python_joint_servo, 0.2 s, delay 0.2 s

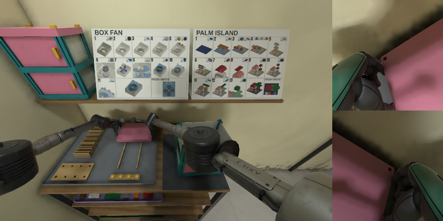R joints 67 -13 -98 18 -130 42 -115, 644 27 837, 1 6 -100, 99 -16 0, 41, tips 5 9 124, 12 87 125, 6 43 72, -9 40 63, -21 40 58. L joints 68 29 -93 45 71 -30 26, 660 247 838, 0 -6 -100, -100 4 0, 38, tips 8 -12 124, 12 -85 125, 6 -44 73, -10 -40 64, -22 -39 58. Torso joints 357. Base. Head -6 36. Camera 101 -9 1427, 79 -9 -61, -11 -99 0
right.servo_j([1.178, -0.235, -1.718, 0.306, -2.267, 0.727, -2.001])
right.gripper.move(0.041)
right.move_thumb(0.005, 0.009, 0.124)
right.move_index(0.012, 0.087, 0.125)
right.move_middle(0.006, 0.043, 0.072)
right.move_ring(-0.009, 0.040, 0.063)
right.move_little(-0.021, 0.040, 0.058)
left.servo_j([1.189, 0.512, -1.618, 0.791, 1.246, -0.515, 0.459])
left.gripper.move(0.038)
left.move_thumb(0.008, -0.012, 0.124)
left.move_index(0.012, -0.085, 0.125)
left.move_middle(0.006, -0.044, 0.073)
left.move_ring(-0.010, -0.040, 0.064)
left.move_little(-0.022, -0.039, 0.058)
torso.move(0.357)
base.move(0.000, 0.000, 0.000)
head.move(-0.106, 0.628)

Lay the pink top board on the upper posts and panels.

right.servo_j([1.186, -0.221, -1.726, 0.361, -2.276, 0.740, -1.968])
right.move_thumb(0.015, 0.008, 0.125)
right.move_index(0.015, 0.085, 0.125)
right.move_middle(0.006, 0.043, 0.073)
right.move_little(-0.021, 0.040, 0.059)
left.servo_j([1.195, 0.517, -1.622, 0.829, 1.229, -0.520, 0.486])
left.gripper.move(0.043)
left.move_thumb(0.015, -0.007, 0.125)
left.move_index(0.015, -0.085, 0.126)
left.move_ring(-0.009, -0.040, 0.064)
left.move_little(-0.021, -0.039, 0.057)
